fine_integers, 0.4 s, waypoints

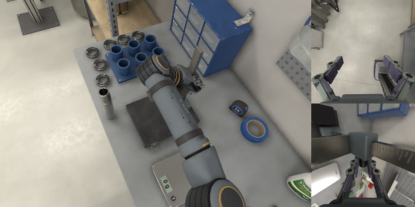R 423 -676 264, -6 -72 -70, 1 -70 72, 20. L 425 343 468, 41 15 -90, 8 -99 -13, 106. Camera 171 -359 839, 39 -26 -88, -44 -89 6
42299,-67574,26386,23413,-220,-771,2049,42475,34272,46798,-29284,-709,-6325,10600

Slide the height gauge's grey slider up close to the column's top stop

42331,-67495,34979,23237,-332,-740,32,42469,34358,46765,-29302,-717,-6350,10600
